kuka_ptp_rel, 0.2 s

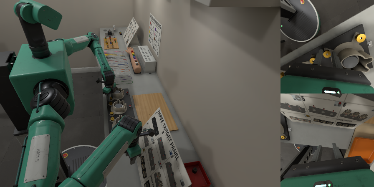R joints 108 97 -113 137 -95 88 -148, 339 -425 198, 0 0 -100, 15 -99 0, 36. L joints 77 52 -114 129 60 -69 -144, 378 215 19, 0 0 -100, 74 67 0, 32. Torso joints 690. Base. Camera 215 -825 900, 29 73 -62, 94 -34 3

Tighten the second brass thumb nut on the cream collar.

R: PTP_REL {A1 0.08, A2 0.01, A3 0.10, A4 -0.01, A5 0.13, A6 0.13, A7 -0.03}
L: PTP_REL {A1 -1.88, A2 0.56, A3 2.46, A4 0.00, A5 -0.03, A6 -1.26, A7 21.10}
SET_torso({t1 -0.9})
